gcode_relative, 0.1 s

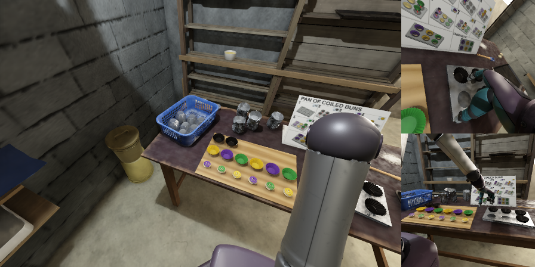R 587 -208 98, 0 0 -100, 67 -74 0, 91, tips 14 -6 125, 24 100 125, 6 100 125, -9 40 66, -22 39 59. Camera 18 183 744, 66 26 -70, 36 -93 0

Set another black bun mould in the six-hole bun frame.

G91 G1 X4.8 Y24.5 Z1.0 A-0.1 B0.0 C2.0 S91.4
